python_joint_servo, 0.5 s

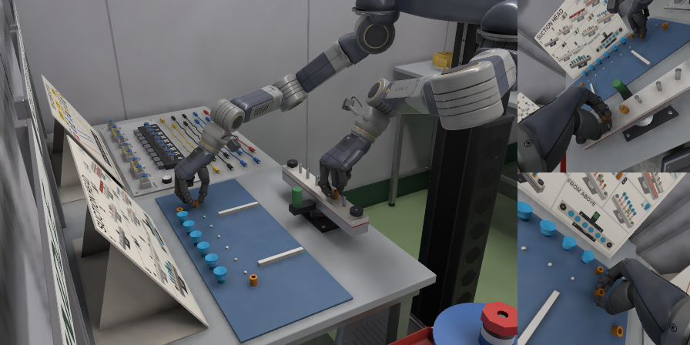R joints 32 55 -70 67 31 -59 32, 649 -191 22, 0 0 -100, 100 0 0, 11, tips 15 30 125, 24 55 126, 6 57 126, -10 40 66, -21 40 59. L joints 24 91 -112 125 41 -82 111, 382 57 97, 0 -1 -100, -100 1 0, 7, tips 16 -35 124, 24 -55 125, 7 -59 125, -10 -43 57, -21 -42 51. Torso joints 621. Base. Camera 946 848 625, -38 -81 -45, -90 44 -3
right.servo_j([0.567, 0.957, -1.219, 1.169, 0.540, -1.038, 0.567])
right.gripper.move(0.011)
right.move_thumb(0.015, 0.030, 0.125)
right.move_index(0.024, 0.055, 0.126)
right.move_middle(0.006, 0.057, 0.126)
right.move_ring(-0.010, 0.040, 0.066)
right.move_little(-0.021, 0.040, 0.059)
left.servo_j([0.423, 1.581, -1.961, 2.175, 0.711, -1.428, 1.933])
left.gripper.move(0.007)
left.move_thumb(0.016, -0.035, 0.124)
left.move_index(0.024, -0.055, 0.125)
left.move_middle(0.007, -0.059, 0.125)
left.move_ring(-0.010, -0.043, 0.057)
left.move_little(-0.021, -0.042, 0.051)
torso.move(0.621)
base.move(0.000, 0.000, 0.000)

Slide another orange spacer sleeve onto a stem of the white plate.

right.gripper.move(0.000)
right.move_thumb(0.016, 0.042, 0.122)
right.move_index(0.023, 0.052, 0.124)
right.move_middle(0.006, 0.052, 0.123)
right.move_ring(-0.010, 0.040, 0.061)
right.move_little(-0.021, 0.040, 0.056)
left.servo_j([0.420, 1.570, -1.972, 2.171, 0.697, -1.428, 1.938])
left.gripper.move(0.000)
left.move_thumb(0.015, -0.043, 0.121)
left.move_index(0.023, -0.053, 0.125)
left.move_middle(0.006, -0.053, 0.123)
left.move_ring(-0.010, -0.043, 0.056)
left.move_little(-0.022, -0.042, 0.051)
